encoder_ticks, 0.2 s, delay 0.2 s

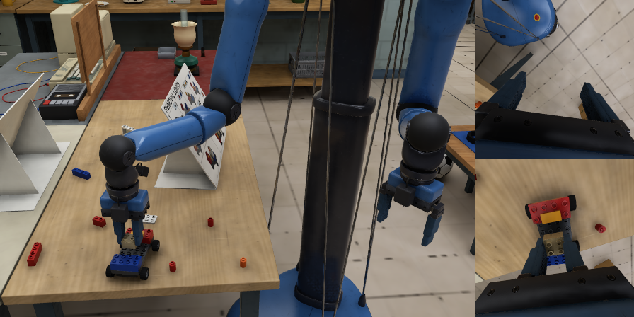R joints 15 13 83 0 -96 -35, 500 -329 78, 0 0 -100, -33 94 0, 30. L joints 7 -21 133 0 -112 -29, 292 240 159, 0 0 -100, 39 92 0, 94. Torso joints 805. Base. Camera 1114 235 737, -79 -37 -49, -43 90 1
2220,2193,2998,2047,954,1654,30,2122,1813,3560,2049,769,1714,94,805,0,0,2048

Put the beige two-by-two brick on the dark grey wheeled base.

2222,2191,2977,2053,978,1653,0,2123,1812,3561,2050,769,1712,94,805,0,0,2048
